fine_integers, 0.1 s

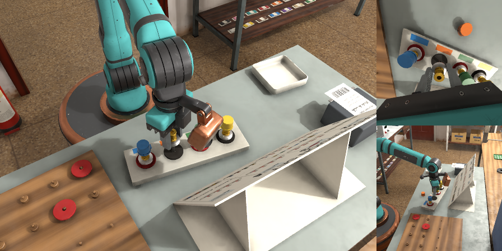R 579 -337 80, 0 0 -100, 2 100 0, 35. Camera 866 -693 664, -36 54 -76, 83 55 -1
57855,-33687,7984,281,31400,20,3520

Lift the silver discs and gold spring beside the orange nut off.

56439,-33139,10626,-1714,31366,38,49
